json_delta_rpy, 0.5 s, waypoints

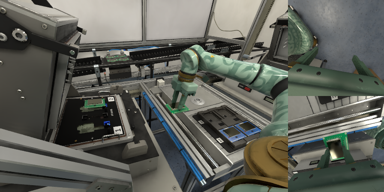R 416 -473 942, 6 13 -99, -93 38 -1, 39. L 40 473 559, 0 0 -100, 27 96 0, 110. Base. Head -42 33. Camera 184 -60 1276, 62 -56 -55, -67 -74 0

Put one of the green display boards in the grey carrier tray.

{"right": {"position": {"x": -92.9, "y": -166.5, "z": -50.1}, "rotation": {"roll": -2.6, "pitch": 0.9, "yaw": 0.0}, "grip": 0.26}, "left": {"position": {"x": 0.0, "y": -0.1, "z": 0.1}}, "head": {"pan": 0.1, "tilt": 0.0}}
